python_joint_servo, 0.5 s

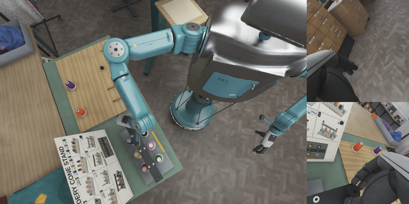R joints 109 60 -119 107 69 -101 141, 437 -430 187, 0 0 -100, -9 -100 0, 27, tips 15 26 125, 21 68 126, 4 68 125. L joints -32 52 -8 128 7 -48 48, 294 324 -14, 0 0 -100, -100 0 0, 96, tips 15 12 123, 21 -106 124, 4 -106 125. Torso joints 357. Base. Camera 506 -249 928, -29 -11 -95, -28 96 -3
right.servo_j([1.909, 1.050, -2.074, 1.863, 1.199, -1.770, 2.455])
right.gripper.move(0.027)
right.move_thumb(0.015, 0.026, 0.125)
right.move_index(0.021, 0.068, 0.126)
right.move_middle(0.004, 0.068, 0.125)
left.servo_j([-0.552, 0.915, -0.139, 2.231, 0.118, -0.836, 0.840])
left.gripper.move(0.096)
left.move_thumb(0.015, 0.012, 0.123)
left.move_index(0.021, -0.106, 0.124)
left.move_middle(0.004, -0.106, 0.125)
torso.move(0.357)
base.move(0.000, 0.000, 0.000)

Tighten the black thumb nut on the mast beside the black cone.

right.servo_j([1.996, 1.445, -2.129, 2.148, 0.827, -1.242, 1.484])
right.gripper.move(0.030)
right.move_thumb(0.015, 0.025, 0.125)
right.move_index(0.021, 0.070, 0.125)
right.move_middle(0.004, 0.069, 0.125)
left.servo_j([-0.550, 0.913, -0.140, 2.229, 0.117, -0.835, 0.839])
